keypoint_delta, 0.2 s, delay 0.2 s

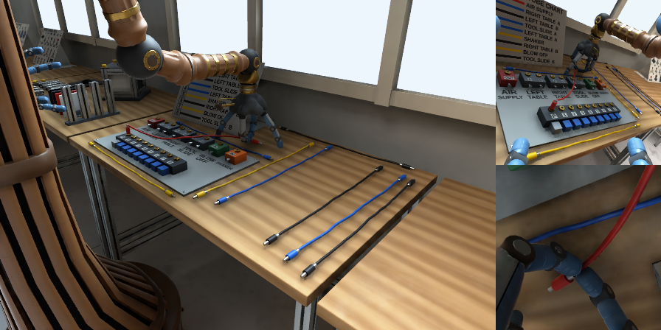R -1 483 1191, 0 100 -1, 35 1 94, 0, tips 0 -9 165, 121 0 174, 0 10 165, -122 0 174. L -664 261 1173, 98 -1 19, 5 -95 -32, 195, tips 0 110 179, 110 0 179, 0 -109 179, -109 0 179. Camera 505, 0 44 90, 100 0 0

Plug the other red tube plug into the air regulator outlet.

R500508501501500500501500500t500506496i501500500m500492494r500500500 L500500500t500501500i500500500m500500500r499500500
